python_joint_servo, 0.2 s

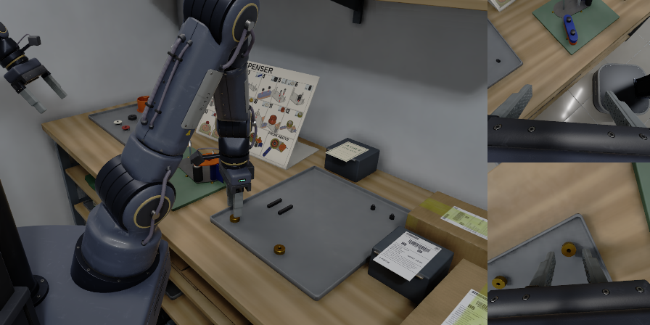R joints 46 11 15 129 -36 35 -113, 285 -362 48, 0 1 -100, 94 35 0, 41. L joints 17 34 22 73 3 76 -91, 538 172 225, -2 -57 -82, -100 4 0, 110. Torso joints 480. Base. Camera -522 -411 607, 88 3 -47, 3 -100 0
right.servo_j([0.796, 0.187, 0.264, 2.258, -0.625, 0.612, -1.968])
right.gripper.move(0.041)
left.servo_j([0.303, 0.592, 0.388, 1.279, 0.050, 1.319, -1.591])
left.gripper.move(0.110)
torso.move(0.480)
base.move(0.000, 0.000, 0.000)

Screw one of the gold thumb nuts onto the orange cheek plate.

right.servo_j([0.780, 0.234, 0.238, 2.264, -0.692, 0.569, -1.907])
right.gripper.move(0.045)
base.move(0.000, 0.000, 0.001)
